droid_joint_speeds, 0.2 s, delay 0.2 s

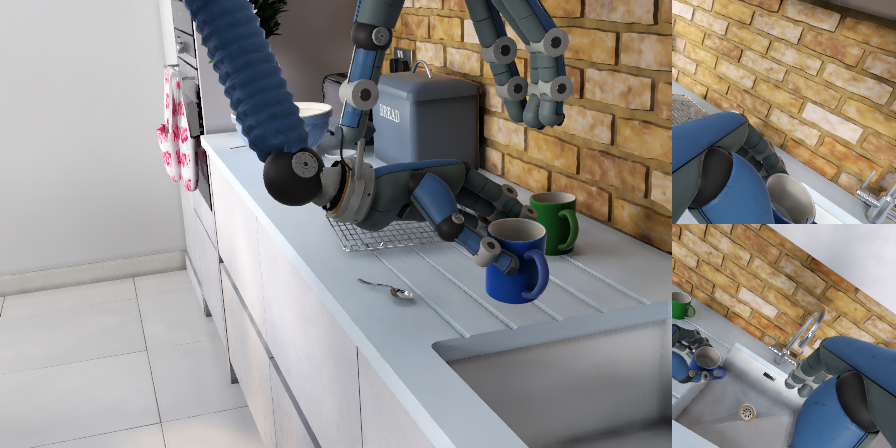R joints 156 2 -2 115 6 -4 -8, 685 -288 357, 0 0 -100, 100 0 0, 154, tips 26 -17 196, 37 167 198, 7 168 200, -22 168 194. L joints 101 -11 26 81 25 56 31, 880 -70 126, 62 -55 -55, -71 -69 -10, 70, tips 26 -26 198, 36 -121 200, 7 -123 200, -22 -119 193. Torso joints 452. Camera 360 -1053 496, 26 92 -29, 96 -28 -6

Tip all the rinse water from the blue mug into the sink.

[0.01, -0.01, 0.00, -0.01, 0.00, -0.02, 0.00, 0.00, 0.000, 0.000, 0.000, 0.000, 0.000, 0.000, 0.000, 0.000, 0.000, 0.000, 0.000, 0.000, -0.10, -0.02, 0.24, -0.16, 0.17, 0.14, -0.57, 0.64, 0.000, 0.000, 0.000, 0.000, 0.000, 0.000, 0.000, 0.000, 0.000, 0.000, 0.000, 0.000, -0.007]
